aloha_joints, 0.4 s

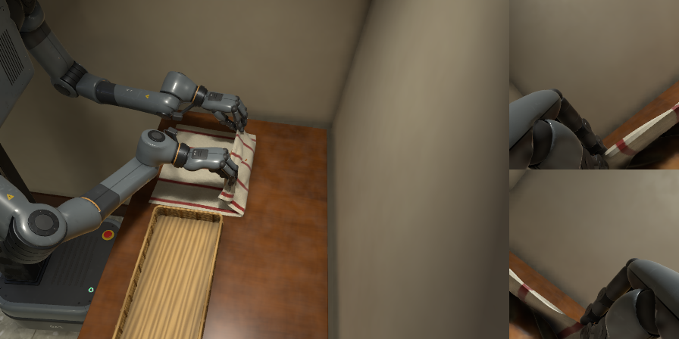R joints 49 36 -80 92 -21 -67 104, 647 -23 95, 57 -2 -82, 82 -2 57, 0, tips 16 37 125, 24 50 125, 6 49 125, -13 48 121. L joints 7 11 -18 98 -13 -32 26, 661 162 96, 56 -7 -83, -82 11 -56, 0, tips 16 -35 125, 24 -49 124, 6 -48 125, -13 -48 121. Torso joints 677. Base. Camera 673 -698 943, 4 64 -77, 100 4 8
[0.116, 0.188, -0.313, 1.706, -0.228, -0.563, 0.461, 0.00, 0.016, -0.035, 0.125, 0.024, -0.049, 0.124, 0.006, -0.048, 0.125, -0.013, -0.048, 0.121, 0.847, 0.624, -1.404, 1.608, -0.364, -1.178, 1.818, 0.00, 0.016, 0.037, 0.125, 0.024, 0.050, 0.125, 0.006, 0.049, 0.125, -0.013, 0.048, 0.121, 0.677, 0.000, 0.000, 0.000]

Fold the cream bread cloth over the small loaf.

[0.005, 0.143, -0.297, 1.684, -0.399, -0.346, 0.549, 0.00, 0.019, -0.062, 0.115, 0.023, -0.035, 0.118, 0.006, -0.042, 0.121, -0.012, -0.049, 0.121, 0.794, 0.603, -1.454, 1.573, -0.550, -1.218, 1.931, 0.00, 0.020, 0.062, 0.115, 0.023, 0.035, 0.119, 0.006, 0.042, 0.121, -0.013, 0.048, 0.121, 0.677, 0.000, 0.000, 0.000]
